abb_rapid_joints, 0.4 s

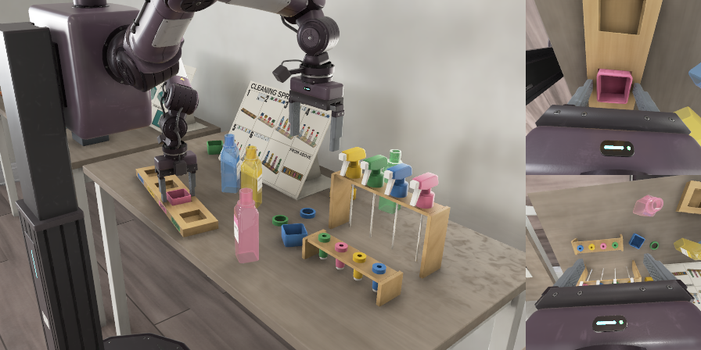R joints 19 127 -19 120 -75 32 112, 324 -456 325, 0 0 -100, 0 100 0, 110. L joints 81 9 -117 118 -68 -21 97, 244 11 40, 0 0 -100, 98 -18 0, 74. Torso joints 780. Base. Camera -390 -1188 679, 57 72 -40, 78 -62 0
T_ROB_R: MoveAbsJ [19.4,126.9,-18.7,120.3,-74.8,31.7,112.2], vmax, fine, tool0;
T_ROB_R: g_MoveTo 110.0;
T_ROB_L: MoveAbsJ [80.9,8.8,-117.0,117.9,-68.4,-21.0,96.8], vmax, fine, tool0;
T_ROB_L: g_MoveTo 74.2;
Set_torso [780.1];
Set_base [0.0,0.0,0.0];

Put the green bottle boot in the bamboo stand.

T_ROB_L: MoveAbsJ [81.7,9.1,-116.1,118.9,-69.2,-20.3,97.5], vmax, fine, tool0;
T_ROB_L: g_MoveTo 80.1;
Set_base [0.1,0.1,0.0];
